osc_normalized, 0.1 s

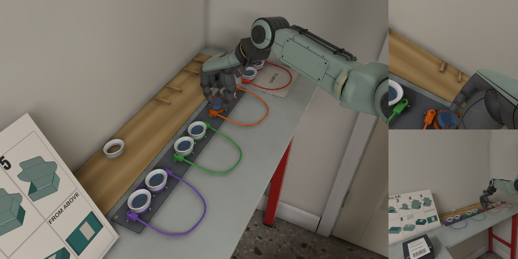R 567 -194 785, 0 0 -100, 98 -19 0, 16, tips 19 31 149, 21 78 151, 8 54 79, -13 50 71. Base. Camera 218 587 1428, 36 -66 -66, -88 -47 0

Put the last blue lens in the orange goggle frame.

[-0.004, 0.005, 0.005, 0.000, 0.000, 0.000, 0.99, 0.000, 0.000, 0.000, 0.000, 0.000, 0.000, 0.000, 0.000, 0.000, 0.000, 0.000, 0.000, 0.000, 0.000, 0.000]
